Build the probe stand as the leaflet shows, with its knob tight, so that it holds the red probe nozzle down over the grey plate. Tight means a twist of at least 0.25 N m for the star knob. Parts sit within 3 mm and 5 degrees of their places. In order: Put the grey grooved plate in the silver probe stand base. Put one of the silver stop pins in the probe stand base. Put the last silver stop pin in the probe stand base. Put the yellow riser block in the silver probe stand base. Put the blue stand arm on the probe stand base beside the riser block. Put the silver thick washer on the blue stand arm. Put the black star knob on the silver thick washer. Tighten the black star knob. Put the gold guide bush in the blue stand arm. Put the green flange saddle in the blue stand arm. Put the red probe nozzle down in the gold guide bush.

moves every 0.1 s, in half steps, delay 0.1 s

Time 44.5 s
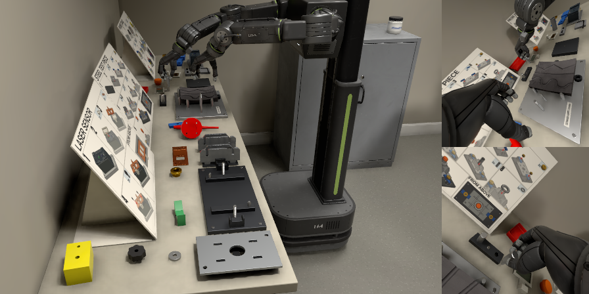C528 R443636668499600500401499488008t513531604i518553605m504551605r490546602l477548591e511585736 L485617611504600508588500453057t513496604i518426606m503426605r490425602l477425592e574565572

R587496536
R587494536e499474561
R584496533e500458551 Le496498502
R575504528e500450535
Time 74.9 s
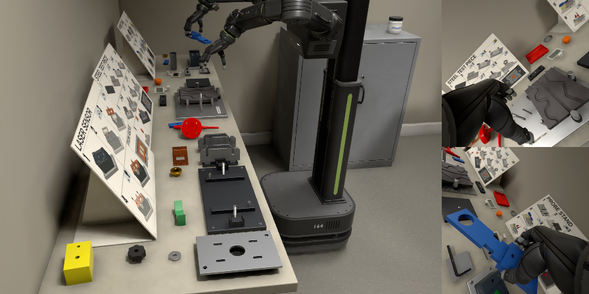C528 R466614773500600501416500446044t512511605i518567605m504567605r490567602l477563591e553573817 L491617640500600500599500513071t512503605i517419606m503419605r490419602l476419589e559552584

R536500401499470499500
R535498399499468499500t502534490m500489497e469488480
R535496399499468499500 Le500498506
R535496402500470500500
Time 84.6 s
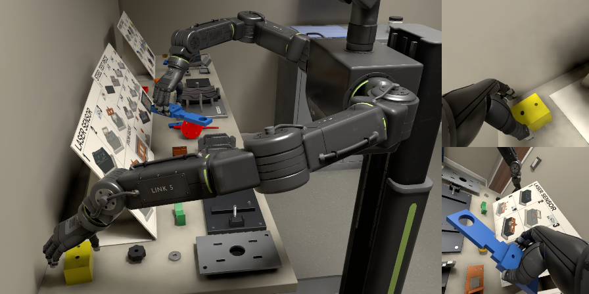C528 R463614528500600500446500416044t511511605i517567605m502567605r489567602l477562591e524570604 L424644410494597525597500523067t513499606i517420606m503419606r490419602l477419589e522581392

Rt502534490m501489497r501495500 L500530503t500502499i500500499m501500500r500501500l500501501
L501524501t500498500i500501500m500502500e491512516
L501516501t500500499i500501500l500499500
Rl500498500 Lt500498500i500501500m500501500l500501500
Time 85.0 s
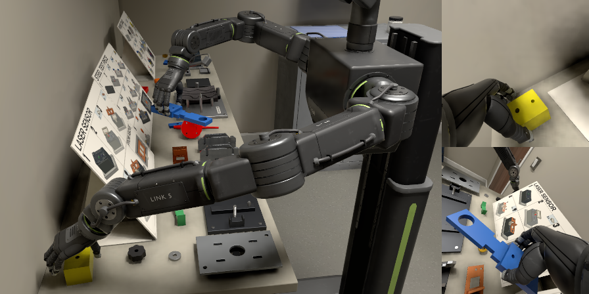C528 R463614528500600500446500416044t511511605i518567605m503567605r489567603l477563591e524570604 L423649410494597525597500523067t513500605i517420606m503420605r490420602l477420590e520584395

L504504501t500491501i500505501m500502500
Lt500499500i500499500m500500499
Lt500502500i500500499
Li500499499l499497499
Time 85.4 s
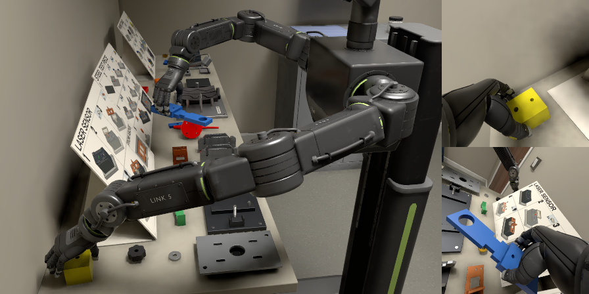C528 R463614528500600500446500416044t511511605i518567605m503567605r489567603l477562592e524570604 L423650410494597525597500523061t513495605i517422606m503422605r490420602l477423591e520584395

hold
Lm500500501
hold
hold
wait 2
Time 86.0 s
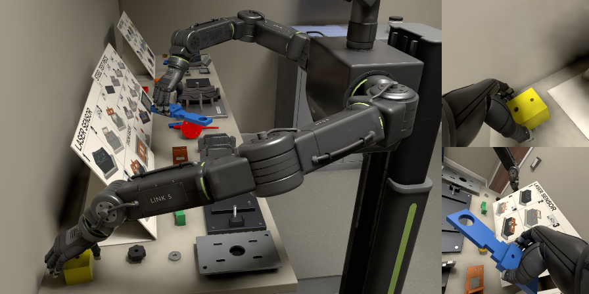C528 R463614528500600500446500416044t511511605i518567605m503567605r489567603l477562592e524570604 L423650410494597525597500523066t513500605i517422605m503421606r490420602l476420590e520584395

hold
Lt500497500i500505500m500505500r500505500l500504502
Rt503534490l501498500
Li500505500l500504501
Lt500497500i500505500m500505500r500505500l501505501
Lt500497500i500505500m500505500r500505500l500506500
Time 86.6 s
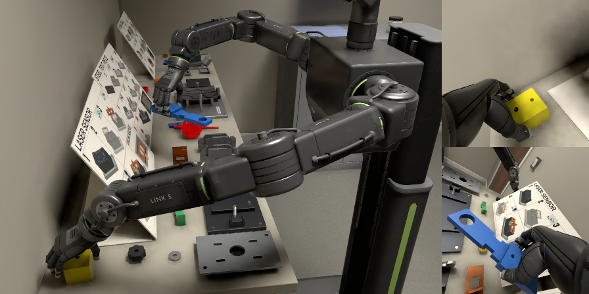C528 R463614528500600500446500416044t513511605i518567605m503567605r489567603l478562592e524570604 L423650410494597525597500523058t513497605i517427605m503426606r490425602l477425592e520584395

Lt500497500i500505500m500505500r500505500l500505500
Lt500497500i500505500m500505500r500505500l500504500
Lt500497500i500505500m500505500r500505500l500505500
Lt500497500i500499500m500505500r500505500l500505500
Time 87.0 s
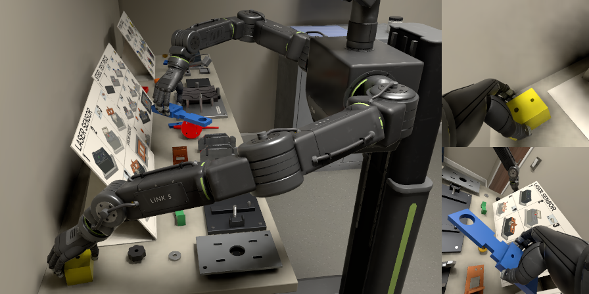C528 R463614528500600500446500416044t513511605i518567605m503567605r489567603l478562592e524570604 L423650410494597525597500523049t513494605i517432605m503432606r490431602l477431592e520584395

Lt500501500m500506500r500505500l500505500
Lt500494500i500504500m500502500r500505500
Lt501480498i500511499m500504499r500502500
Lt501466493i500518497m500506497r500503499
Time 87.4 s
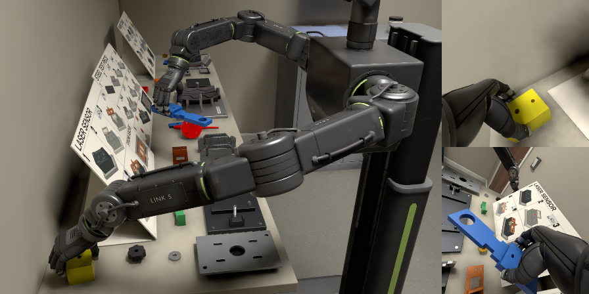C528 R463614528500600500446500416044t513511605i518567605m503567605r489567603l478562592e524570604 L423650410494597525597500523048t513494605i517434605m503435606r490436602l477437592e520584395

Lt501465492i500516497m500508497r500504499
Lt501465491i500519496m500511497l500502500
hold
L504496501
L506492500l501502500
L506486500
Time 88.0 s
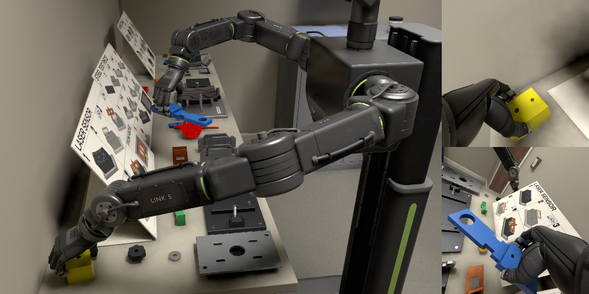C528 R463614528500600500446500416044t513511605i518567605m503567605r489567603l478562592e524570604 L423650410494597525597500523044t514491605i518435605m503435605r489435602l476438592e520584395

L507478498
L508468497
L517456494
Rt500534490r500495499l500499500 L524444492
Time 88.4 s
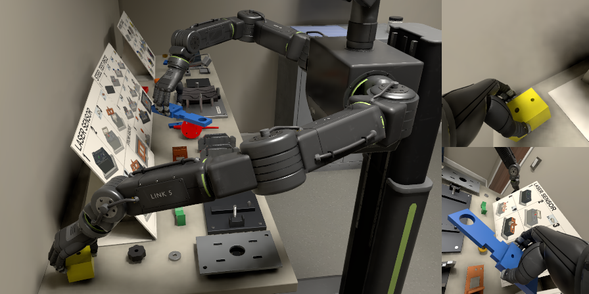C528 R463614528500600500446500416044t513511605i518567605m503567605r489567603l478562592e524570604 L424648410494597525597500523044t514491605i518435605m503435605r489435602l477438592e521582394

L532434491
L538426491
L545426492t499466491r501505499
L552430493
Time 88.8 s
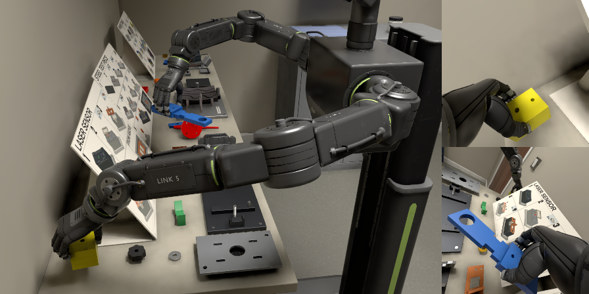C528 R463614528500600500446500416044t512511605i518567605m503567605r489567602l477562592e524570604 L429636408494597525597500523044t514491605i518435605m503435605r489435602l477438592e525575388

L566438498e552454458
L579446502
L589452506
L592454508
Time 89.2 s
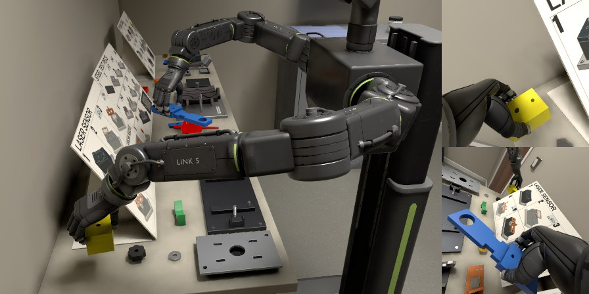C528 R463614528500600500446500416044t512511605i518567605m503567605r489567602l477562592e524570604 L439627408493597525597501524044t513491605i518435605m503435605r490435602l477438592e534568381

L594456510
L593458511e569482460
L591460513501504499500
L590462517501508499500
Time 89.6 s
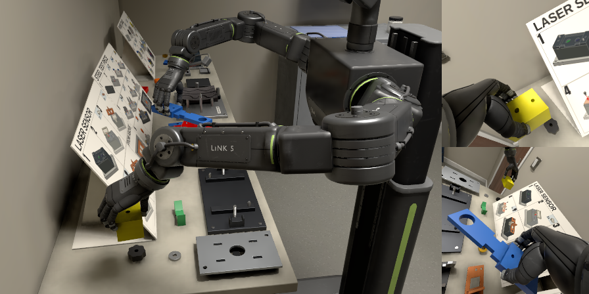C528 R463614528500600500446500416044t512511605i518567605m503567605r489567602l477562592e524570604 L454620409493597525597501524044t513491605i518435605m503435605r490435602l477438592e546564373

L586472530501518499500
L584482544500526497500
L582488553499532499500
L582490556499534499500e540506485
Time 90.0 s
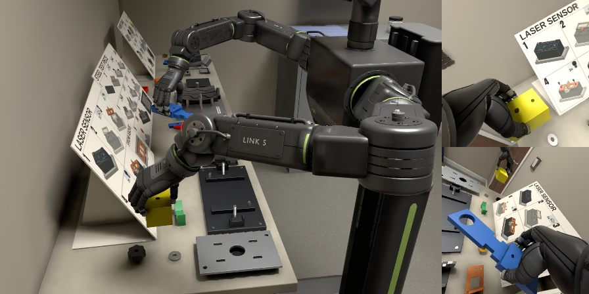C528 R463614528500600500446500416044t512511605i518567605m503567605r489567602l477562592e524570604 L468615414496597525599500514044t513491605i518435605m503435605r490435602l476438592e557564367

L582488556500534500500
L580490554501534499500
L569492546501530499500
L554494536501524499500
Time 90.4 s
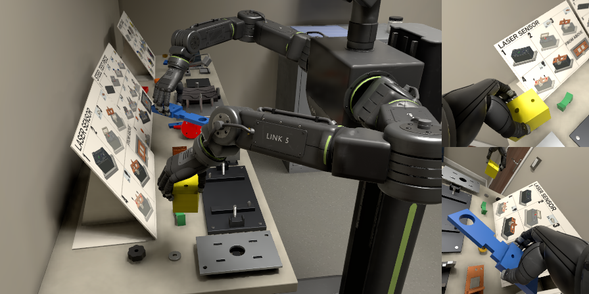C528 R463614528500600500446500416044t512511605i518567605m503567605r489567602l477562592e524570604 L482614423500597525600501495044t513491605i518435605m503435605r490435602l476438592e564566365

L534494522
hold
hold
Lt501465491i499520495m501511498l502501500
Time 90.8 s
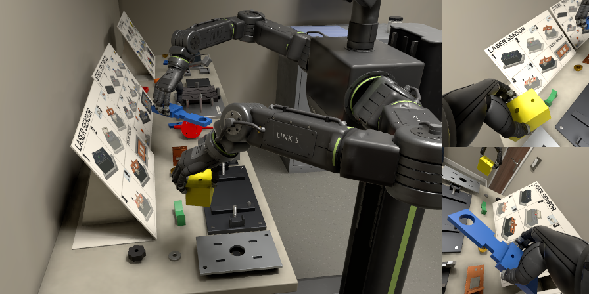C528 R463614528500600500446500416044t512511605i518567605m503567605r489567602l477562592e524570604 L487613427503597525599500487044t513491605i518435605m503435605r490435602l476438592e567567364

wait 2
B500499501
B498495503
B496489506
B494482510
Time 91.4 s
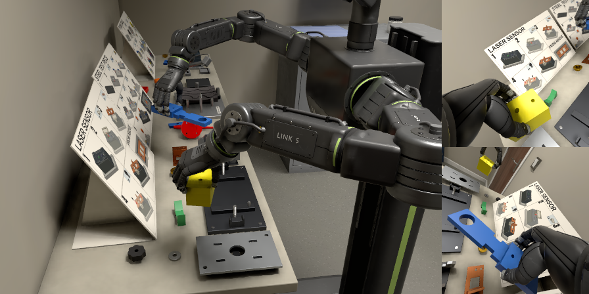C528 R463614528500600500447500415044t512511605i518567605m503567605r489567602l477562592e524570604 L487614427503597526599500487044t513492605i518435605m503435606r490435602l477438592e568567365

B493476513
B491470517
L502498504 B489464520
B487458523
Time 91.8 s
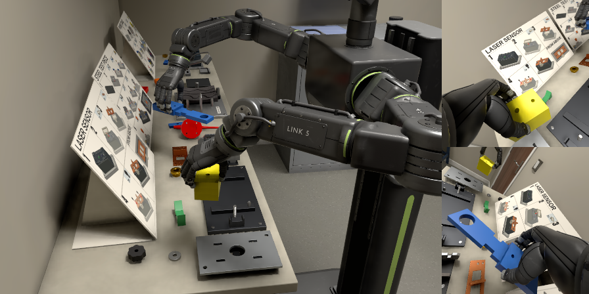C528 R464614533500600500450500414044t512511605i518567605m503567605r489567602l477562592e522570611 L491613433502597526600500491044t513492605i518435605m503435606r490435602l477438592e574567373

B485453525
Lt502465491i499519495r500504499l501500500 B484449528
B483445531
B482440533
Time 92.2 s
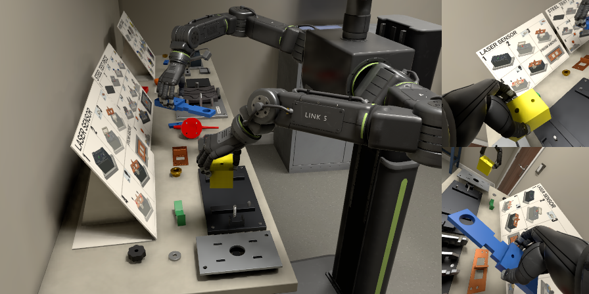C528 R464614543500600500456500410044t512511605i518567605m503567605r489567602l477562592e516570625 L499613446500597526600500498044t513492605i518435605m503435606r490435602l477438592e586567392

B481437535
B481434536
B480431538
B479429539
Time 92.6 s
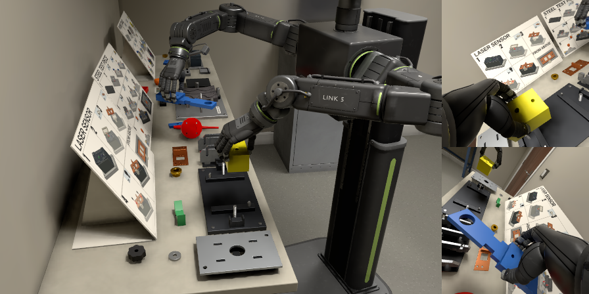C528 R464614556500600500465500406044t512511605i518567605m503567605r489567602l477562592e507570643 L508613463498597526600500508044t513492605i518435605m503435606r490435602l477438592e600567418

B479428540
B479427540
B479426540
B479427540
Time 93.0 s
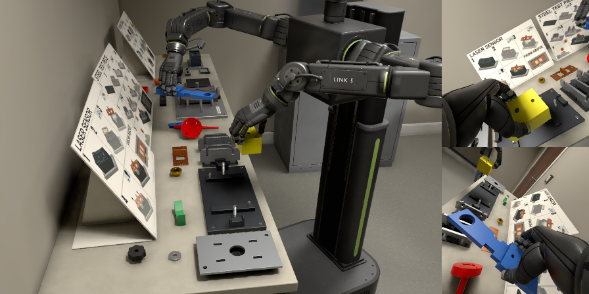C528 R461614572500600500476500403044t512511605i518567605m503567605r489567602l477562592e494570663 L516613484495597525598500520044t513492605i518435605m503435606r490435602l477438592e612567451

B479428539
B479429539
B480431538
B480434536
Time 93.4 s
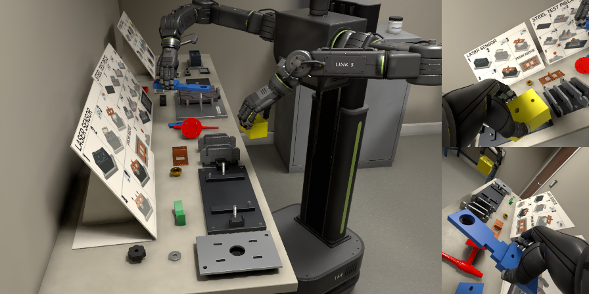C528 R457614588500600500488500401044t512511605i518567605m503567605r489567602l477562592e479570682 L521613507492597524595500531044t513492605i518435605m503435606r490435602l477438592e621567484

B481437534
B482440533
B484444531
B485449528
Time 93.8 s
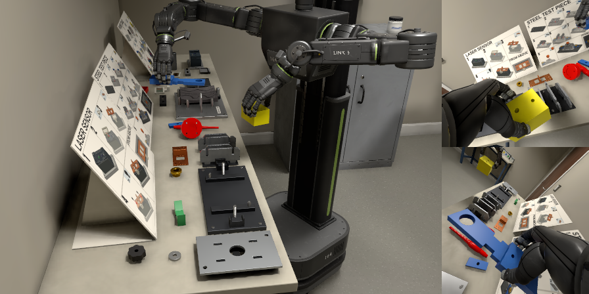C528 R452614601500600500498500400044t512511605i518567605m503567605r489567602l477562592e464570697 L524613527490597523592500540044t513492605i518435605m503435606r490435602l477438592e625567514

B486454526
B487459523
B488464520
B490469517
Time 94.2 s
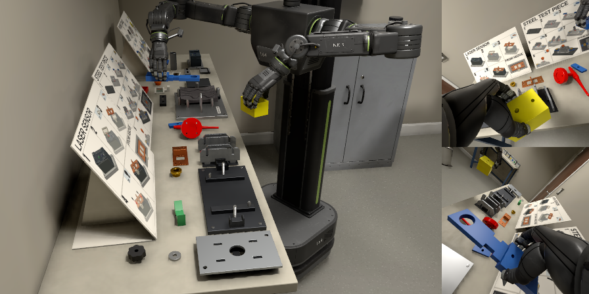C528 R447614609500600500505500400044t512511605i518567605m503567605r489567602l477562592e452570707 L525613541488597522588500547044t513492605i518435605m503435606r490435602l477438592e626567537

B492475513
B495482510
B497489506
B498495503
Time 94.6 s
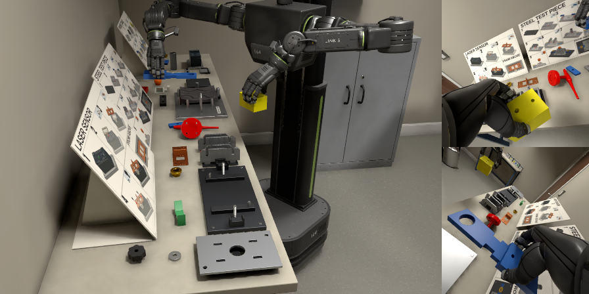C528 R444614615500600500509500400044t512511605i518567605m503567605r489567602l477562592e445570712 L524613550487597522586500551044t513492605i518435605m503435606r490435602l477438592e626567550

hold
hold
hold
Lt503465491r500504500l502500500
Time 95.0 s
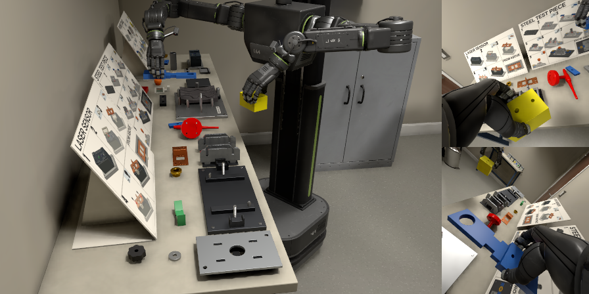C528 R444614615500600500510500401044t512511605i518567605m503567605r489567602l477562592e444570713 L525613551487597522586500551044t513492605i518435605m503435606r490435602l477438592e627567551

hold
hold
hold
R502496510500498500500 L494498516500502500500
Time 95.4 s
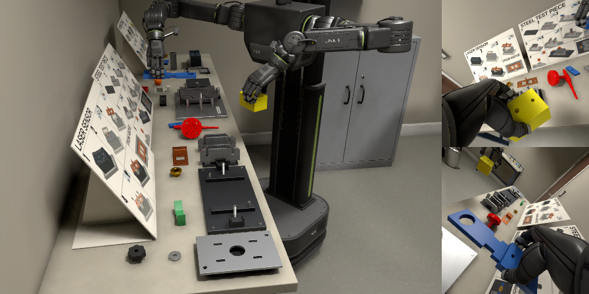C528 R444614615500600500510500401044t512511605i518567605m503567605r489567602l477562592e445570713 L525613551487597522586500551044t514492605i518435605m503435606r490435602l477438592e627567551

R500496521500494500500t499534491r501495499 L483498533500506500500
R499494537500492500500 L467500557500512500500
R498494550500488500500 L455500576500514500500
R500492557500486500500 L449500586500516500500
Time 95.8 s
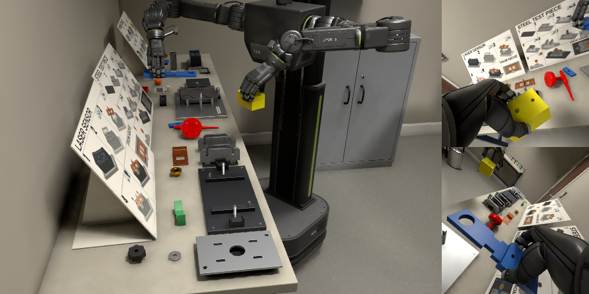C528 R444614618500600500513500401044t511510605i518567605m503567605r489567602l477562592e445570715 L522613555487597522587500549044t514492605i518435605m503435606r490435602l477438592e624565550

R500490557500486500500 L448500590500518500500e423466484
R500490557500486500500 L448500593501518501500
R500490557500486500500t502535490m500490498 L446500592501518501500
R500492557500486500500 L446500592501518501500
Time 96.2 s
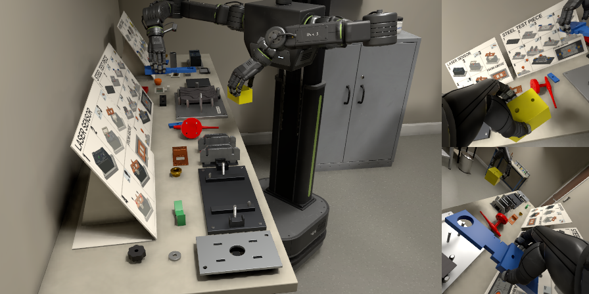C528 R443613627500600500520500402044t511510605i518566605m503567605r490567602l478562592e448573723 L513614570490597523592500540044t514492605i518435605m503435606r490435602l477438592e611560547

R498490555500486500500 L445502590501518501500
R498492555501484499500 L446502589501518501500e402478500
R498492555501484499500 L449504586501516501500t501465491l501499500
R500492557500486500500 L450506582501516501500
